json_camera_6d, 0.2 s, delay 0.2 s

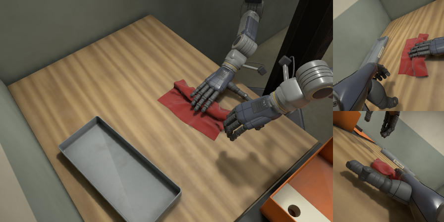R 171 -22 979, -23 78 58, -63 34 -70, 96, tips 123 19 41, 27 144 96, 4 153 102, -17 145 97, -41 126 81. L 221 46 755, 5 58 81, 100 -4 -3, 62, tips 15 -8 124, 21 -85 125, 4 -85 125, -13 -85 121, -28 -88 109. Base. Camera 1574, -5 -58 -81
{"right": {"position": [0.171, -0.022, 0.979], "rotation": [0.741, 0.524, -0.420, -0.632, 0.335, -0.698], "gripper": 0.096, "thumb": [0.123, 0.019, 0.041], "index": [0.027, 0.144, 0.096], "middle": [0.004, 0.153, 0.102], "ring": [-0.017, 0.145, 0.097], "little": [-0.041, 0.126, 0.081]}, "left": {"position": [0.221, 0.046, 0.755], "rotation": [-0.011, -0.813, 0.582, 0.999, -0.036, -0.031], "gripper": 0.062, "thumb": [0.015, -0.008, 0.124], "index": [0.021, -0.085, 0.125], "middle": [0.004, -0.085, 0.125], "ring": [-0.013, -0.085, 0.121], "little": [-0.028, -0.088, 0.109]}, "base": [0.000, 0.000, 0.000]}

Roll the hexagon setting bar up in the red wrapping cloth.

{"right": {"position": [0.171, -0.018, 0.982], "rotation": [0.740, 0.520, -0.427, -0.639, 0.345, -0.687], "gripper": 0.096, "thumb": [0.124, 0.019, 0.041], "index": [0.027, 0.142, 0.098], "middle": [0.004, 0.152, 0.102], "ring": [-0.017, 0.145, 0.097], "little": [-0.041, 0.124, 0.084]}, "left": {"position": [0.220, 0.046, 0.755], "rotation": [-0.011, -0.814, 0.581, 0.999, -0.036, -0.031], "gripper": 0.063, "thumb": [0.015, -0.008, 0.124], "index": [0.021, -0.086, 0.125], "middle": [0.004, -0.085, 0.125], "ring": [-0.013, -0.086, 0.121], "little": [-0.027, -0.088, 0.109]}, "base": [0.000, 0.000, 0.000]}
